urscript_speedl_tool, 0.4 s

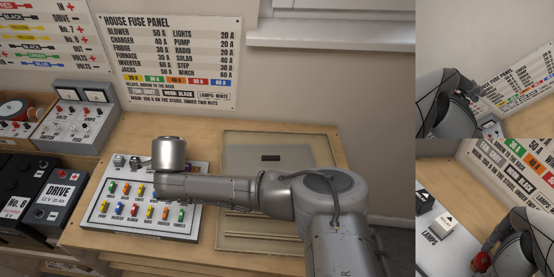R -123 653 448, 2 100 0, -7 0 100, 18, tips 15 27 134, 17 75 136, 7 47 80, -11 44 71. L -246 91 437, 0 100 0, -2 0 -100, 104, tips 9 10 133, 25 -112 135, 7 -113 135, -11 -113 131. Base. Camera 711, -2 76 65, 100 3 0

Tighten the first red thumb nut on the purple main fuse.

speedl(in_tool([-0.001, 0.000, -0.002, -0.01, 0.00, -0.73]), a=5) # right
rq_move(211) # right
set_thumb([0.000, 0.000, 0.000]) # right
set_index([0.000, 0.000, 0.000]) # right
set_middle([0.000, 0.000, 0.000]) # right
set_ring([0.000, 0.000, 0.000]) # right
speedl(in_tool([0.000, -0.001, 0.000, 0.00, 0.00, 0.00]), a=5) # left
rq_move(0) # left
set_thumb([0.000, 0.000, 0.000]) # left
set_index([0.000, 0.000, 0.000]) # left
set_middle([0.000, 0.000, 0.000]) # left
set_ring([0.000, 0.000, 0.000]) # left
set_base([0.000, 0.000, 0.000])
